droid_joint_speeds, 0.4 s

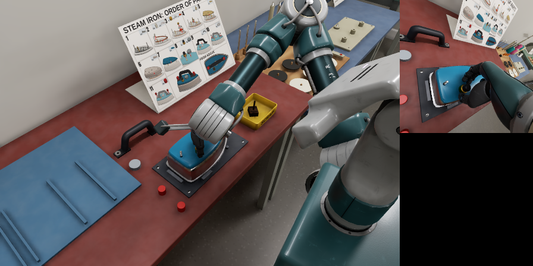R joints 128 37 -117 134 -94 97 -41, 408 -132 94, -1 0 -100, 64 -77 0, 30, tips 15 25 124, 23 69 125, 6 69 125, -10 41 66, -21 39 59. Torso joints 552. Base. Camera 113 308 707, 38 -57 -72, -83 -56 0

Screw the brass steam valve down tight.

[0.03, 0.06, -0.02, 0.07, -0.10, -0.08, -0.14, 0.69, 0.000, 0.000, 0.000, 0.000, 0.000, 0.000, 0.000, 0.000, 0.000, 0.000, 0.000, 0.000, 0.000, 0.000, 0.000, 0.000, 0.000, 0.000, 0.000]
